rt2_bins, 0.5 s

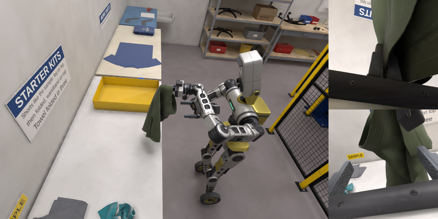R 446 61 1241, 100 8 3, 8 -100 0, 110. L 590 8 1361, 98 -18 -12, 18 98 0, 4. Base. Camera 687 883 2010, -10 -72 -68, -99 4 11

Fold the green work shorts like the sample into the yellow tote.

0 146 140 140 127 126 128 0 128 128 128 128 128 128 244 128 128 128
